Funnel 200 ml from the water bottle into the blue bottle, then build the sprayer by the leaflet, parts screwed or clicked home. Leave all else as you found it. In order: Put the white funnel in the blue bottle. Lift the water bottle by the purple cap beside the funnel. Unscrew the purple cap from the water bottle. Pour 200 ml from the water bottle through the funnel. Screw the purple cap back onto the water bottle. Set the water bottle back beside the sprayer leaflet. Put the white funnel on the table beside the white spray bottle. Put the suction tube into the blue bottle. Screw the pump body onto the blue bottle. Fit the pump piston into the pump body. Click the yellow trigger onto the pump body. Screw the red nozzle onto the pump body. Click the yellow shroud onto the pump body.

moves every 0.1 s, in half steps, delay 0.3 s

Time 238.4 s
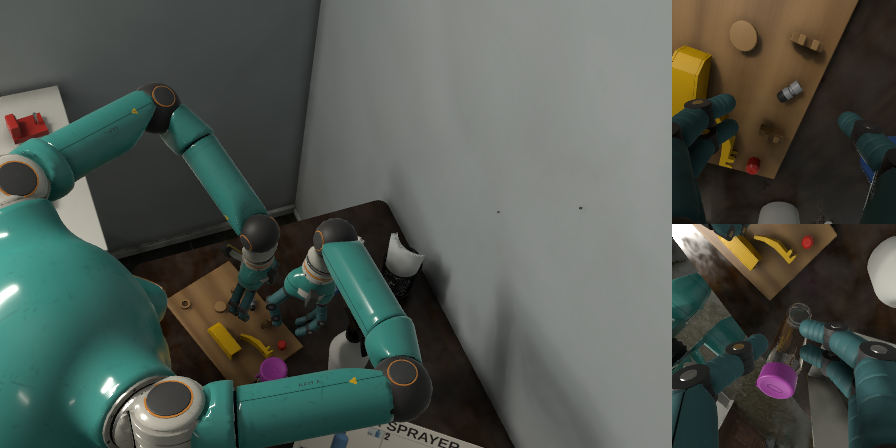C554 R522847440475595482597525496026t500478646i512521647m488521647e559780381 L505885473500600499562501578077t500552645i512458644m488459644e454798519

L500528500500528500500t500491489i500510498m500510498
L498522500500520500500t500488489i500505500m500505500
Lt500490492i500505500m500505500
L500502500500502498500t500492496i500505500m500504500
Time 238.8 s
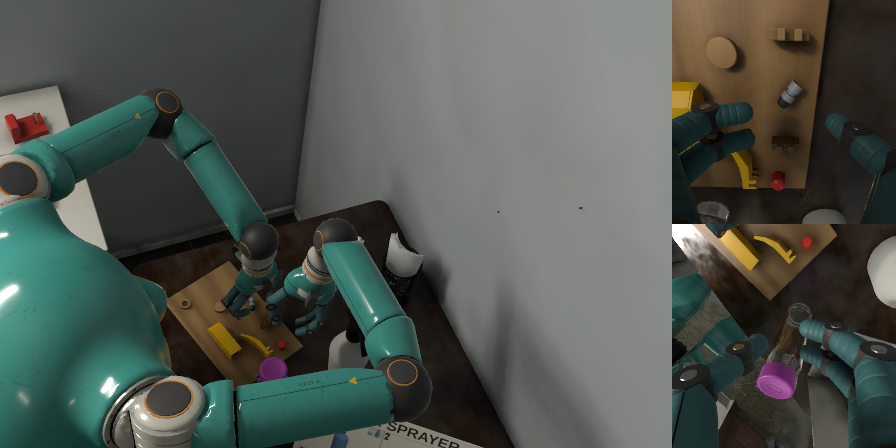C554 R522847440475595482597525496026t500478646i512521647m488521647e559780381 L505890473500600500581500559051t500540639i512472631m488473631e455800518

Lt500494499
Lt500495500
Li500500499
L500504502t500497499i500501499m500501499e505496497
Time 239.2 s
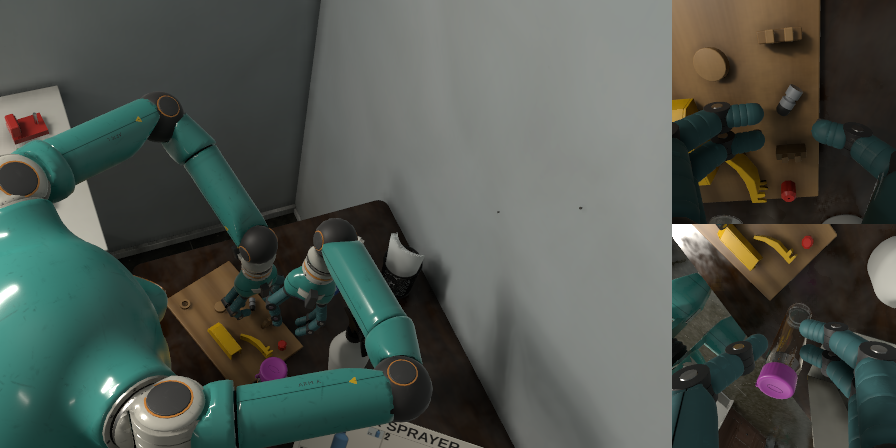C554 R522847440475595482597525496026t500478646i512521647m488521647e559780380 L504893473500600500585500553032t500528630i512479631m488479631e454801518

L500512502t500498500i500501500m500501500
L500520502t500498499i500502500m500502500
L498524500500502502500t500497500i500500501m500501500
L500516500i500501500m500501500
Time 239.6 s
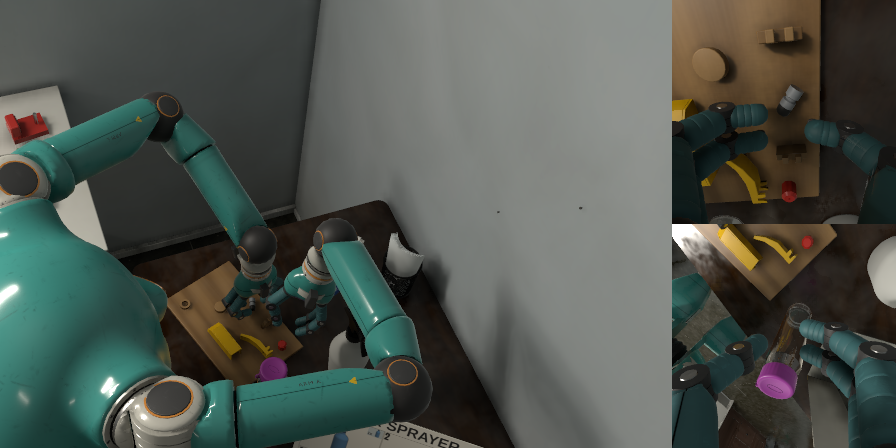C554 R522847440475595482597525496026t500478646i512521647m488521647e559780380 L505893473500600500584500553026t500523629i512481630m488481630e455801518

Li500499500m500499500
L500502500
hold
hold
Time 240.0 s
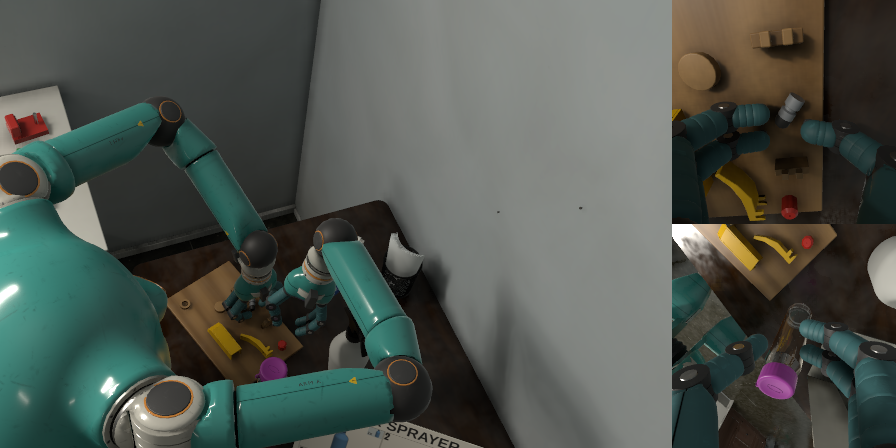C554 R522847440475595482597525496026t500478646i512521647m488521647e559780380 L505897473499600500585500553022t500521629i512482631m488482630e455803517

hold
L500502500i500501500
hold
L500502500
